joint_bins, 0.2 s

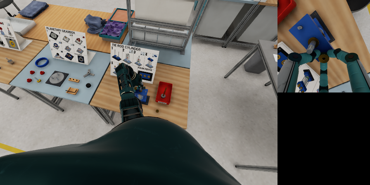R joints -25 35 55 -40 -92 -88, 550 141 956, 1 0 -100, -37 93 0, 20, tips 0 -18 152, 16 9 151, -16 9 152. Torso joints 842. Base. Camera 95 15 1720, 48 11 -87, 21 -98 0

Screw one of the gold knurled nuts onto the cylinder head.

128 128 128 128 128 128 36 128 117 133 141 135 135 114 137 135 128 128 128 128
